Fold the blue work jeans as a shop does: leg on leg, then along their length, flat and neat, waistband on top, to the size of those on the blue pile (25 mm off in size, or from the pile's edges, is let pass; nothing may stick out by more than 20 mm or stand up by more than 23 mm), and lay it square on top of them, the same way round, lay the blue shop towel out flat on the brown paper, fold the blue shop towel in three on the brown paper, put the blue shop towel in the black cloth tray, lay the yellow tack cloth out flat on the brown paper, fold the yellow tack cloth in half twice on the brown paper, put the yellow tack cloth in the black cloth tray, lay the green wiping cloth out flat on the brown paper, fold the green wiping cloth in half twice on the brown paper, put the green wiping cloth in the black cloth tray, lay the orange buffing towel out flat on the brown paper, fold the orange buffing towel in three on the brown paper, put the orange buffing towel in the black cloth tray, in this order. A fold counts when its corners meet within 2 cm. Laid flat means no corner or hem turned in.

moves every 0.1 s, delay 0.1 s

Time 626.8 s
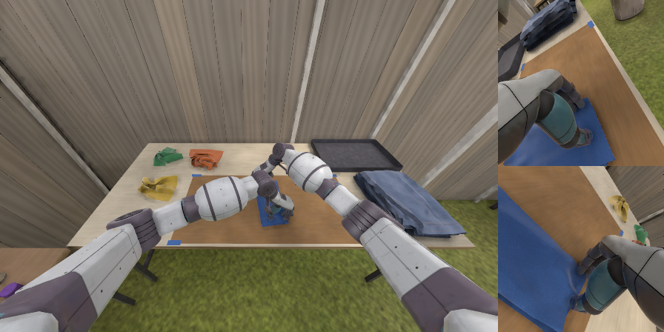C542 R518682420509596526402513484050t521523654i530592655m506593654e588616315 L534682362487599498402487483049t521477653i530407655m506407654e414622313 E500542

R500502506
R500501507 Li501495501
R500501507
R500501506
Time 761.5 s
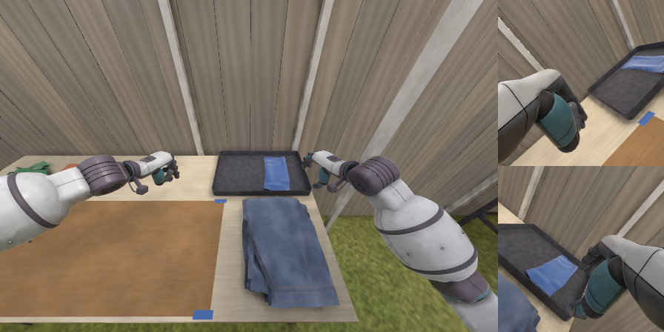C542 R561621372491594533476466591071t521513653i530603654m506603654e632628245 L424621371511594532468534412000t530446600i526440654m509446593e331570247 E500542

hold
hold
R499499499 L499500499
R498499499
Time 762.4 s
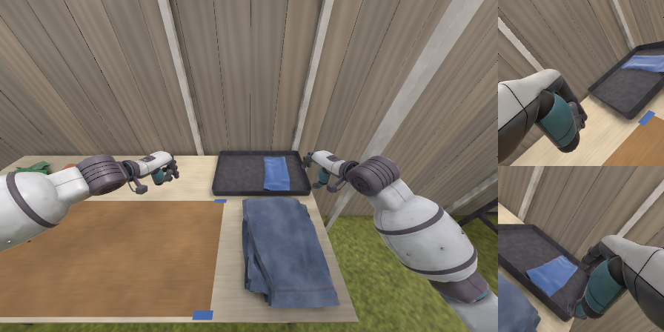C542 R561621371491594533476466591071t521513653i530603654m505603654e632629245 L424621371511594532468534412000t530446600i526440654m509446593e331569246 E500542

R500486501501500500500e504487501 L501485501501500500500e502499497
R501475501502500500500e504475500 L500474502502500500500e504497494
R501468501e502470499 L499469501e506495492
R500473499500500500500e500471498 L500473499500500500500e507497493
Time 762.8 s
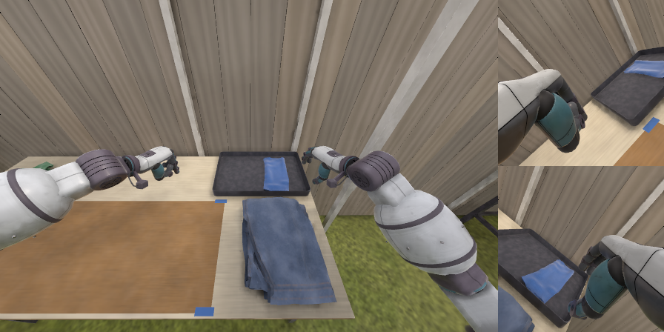C542 R561617376491593535476464590071t521513653i530603654m505603654e633629249 L424617376511593534468536412000t530446600i526440654m509446593e331574249 E500542

R500477500e500473497 L500478500e508498493
R500487500499500500500e499476494 L500488499e510501493
R500501499498500500500e498482491 L500500499498500500500e511507493
R500508498498500500500 L500508499
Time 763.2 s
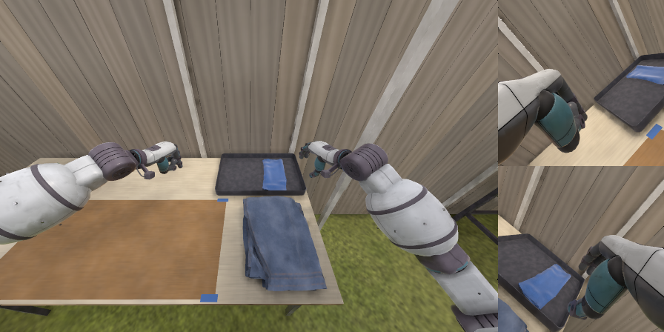C542 R561620386491593535476464590071t521513653i530603654m506603654e633628259 L424620386512593534468536412000t530446600i526440654m509446593e335584256 E500542

L500508499
L500502500
hold
R500498500
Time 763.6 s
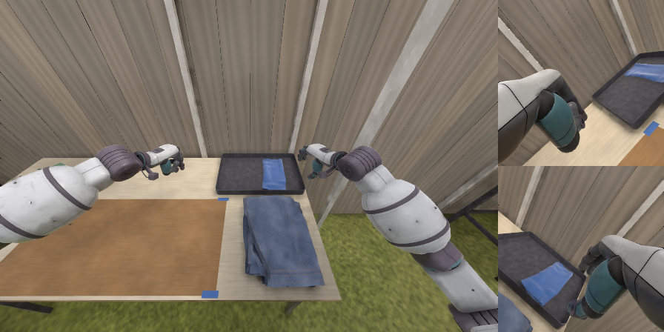C542 R561623387491594533476465591071t521513653i530603654m505603654e632627259 L424624387512594532468534412000t530446600i526440654m509446593e337587257 E500542

Lt500499502i500497501
R500499500 Lt499501517i499484504m499499511
Lt496519544i497460505m498490535
Lt492553551i502442501m497458556
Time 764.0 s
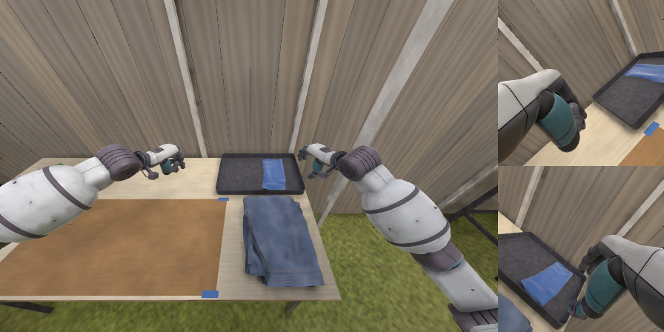C542 R561623387491594533476465591071t521513653i530603654m505603654e632627259 L424624387512594532468534412000t529445609i525431656m508446599e337587257 E500542

Lt493565534i504453498m498435548
Li506474497m499441526
Li504485496
Lt500508498m500482500
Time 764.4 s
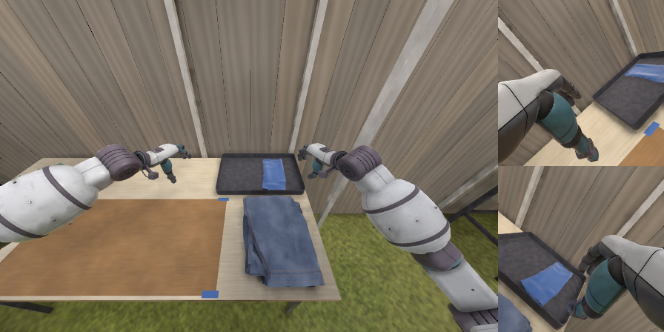C542 R561623387491594533476465591071t521513653i530603654m505603654e632627259 L424624387512594532468534412108t521509653i529378656m506382655e337587257 E500542

hold
hold
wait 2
B500501500
B500503500
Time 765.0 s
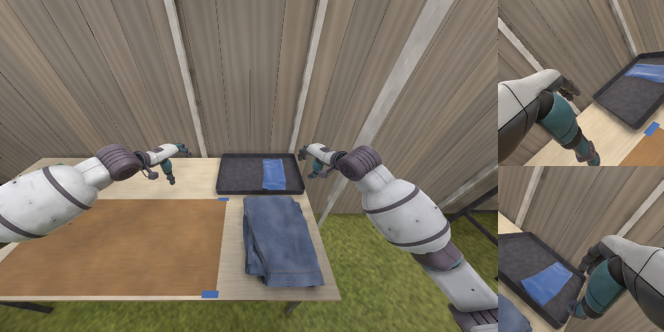C542 R561623387491594533476465591071t521513653i530603654m505603654e632627259 L424624387512594532468534412119t521514652i530371653m505370655e337587257 E500542

B499505500
B499506500
B499507500
B499509500
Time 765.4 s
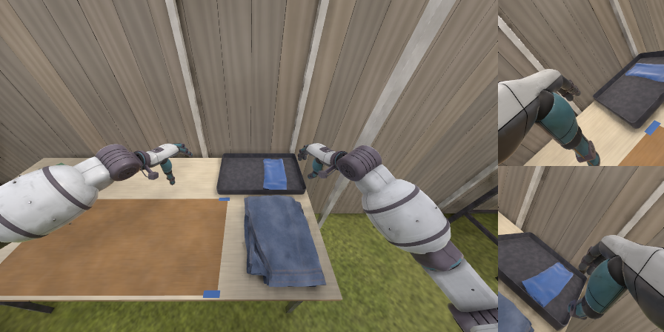C542 R561623387491594533476465591071t521513653i530603654m505603654e632627259 L424624387512594532468534412119t521514652i530371653m505370655e337587257 E500542

B499511500
B498512500
B498513500
B498514500
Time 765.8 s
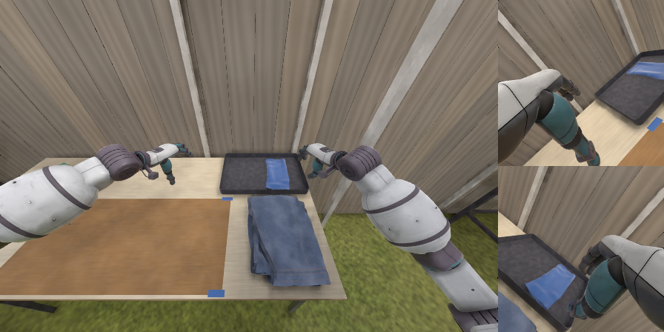C542 R561623387491594533476465591071t521513653i530603654m505603654e632627259 L424624387512594532468534412119t521514652i530371653m505370655e337587257 E500542

B498515500
B497517500
B497519500
B497520500
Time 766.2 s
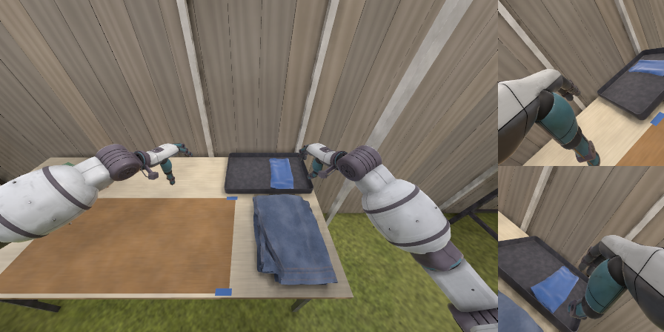C542 R561623387491594533476465591071t521513653i530603654m505603654e632627259 L424623387512594532468534412119t521514652i530371653m505370655e336587257 E500542

B497521500
B497522500
B497523500
B497525500
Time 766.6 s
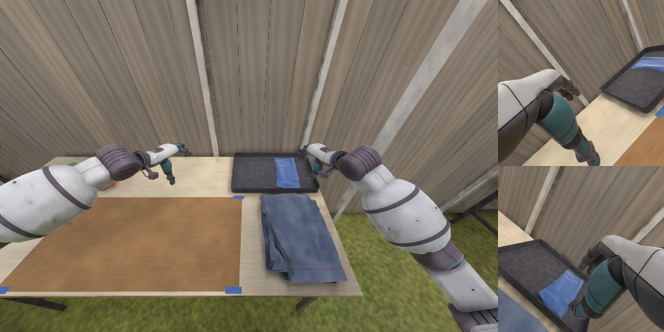C542 R561623387491594533476465591071t521513653i530603654m505603654e632627259 L424623387512594532468534412119t521514652i530371653m505370655e337587257 E500542

B496526500
B496527500
B496528500
B496529500
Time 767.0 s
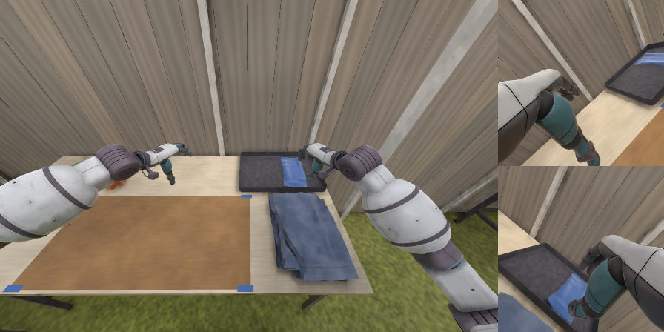C542 R561623387491594533476465591071t521513653i530603654m505603654e632627259 L424624387512594532468534412119t521514652i530371653m505370655e337587257 E500542

B496530500
B496531500
B495532500
B495533500
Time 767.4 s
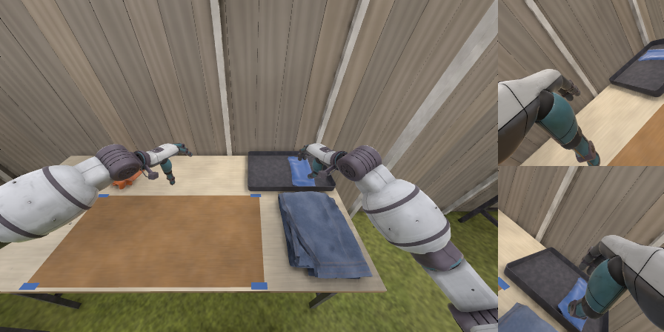C542 R561623387491594533476465591071t521513653i530603654m505603654e632627259 L424623387512594532468534412119t521514652i530371653m505370655e337587257 E500542

B495534500
B495535500
B495535500
B495536499
